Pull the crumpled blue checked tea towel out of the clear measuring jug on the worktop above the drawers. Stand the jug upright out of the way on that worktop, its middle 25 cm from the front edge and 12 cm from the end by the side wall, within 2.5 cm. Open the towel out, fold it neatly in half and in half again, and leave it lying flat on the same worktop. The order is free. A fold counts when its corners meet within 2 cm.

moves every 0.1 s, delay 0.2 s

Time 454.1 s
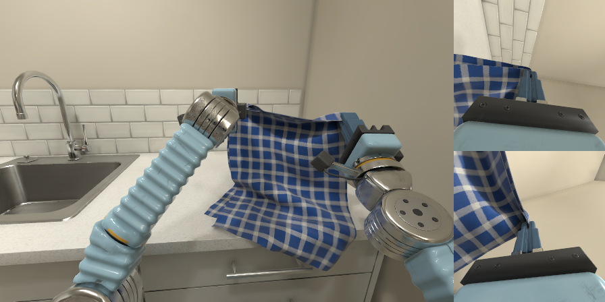C517 R561511351511451586494413451003e567577230 L502507384519496598499400496003e451571295

hold
hold
hold
hold
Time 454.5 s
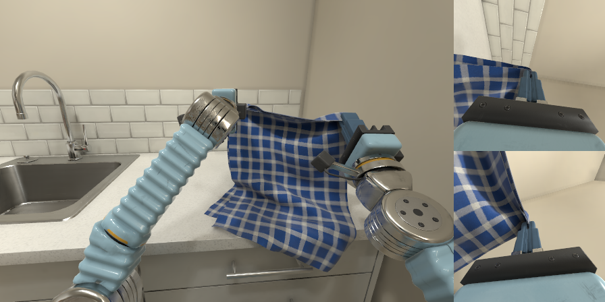C517 R561511351511451586493413451003e567577230 L501507384519496598499400496003e451571295

hold
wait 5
R499499496 L499499497
R499501493 L499500493499500501500
R498503489499499500500 L498502488
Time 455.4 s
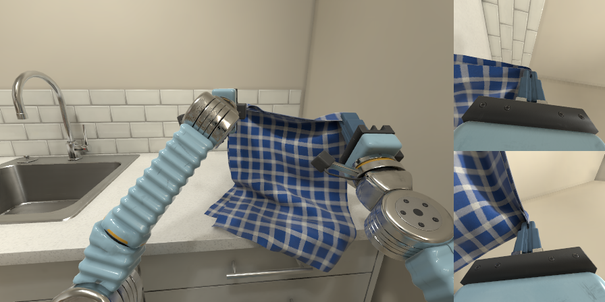C517 R561511350511451586494413451003e567577230 L501508384519496598499400496003e451571295

R497505485498499500500 L497505484498501500500
R497508481497500500500 L495509479497501500500
R497512478496500501500e519498479 L495513475496501501500
R497516476495500501500e520498475 L495519471496501501500
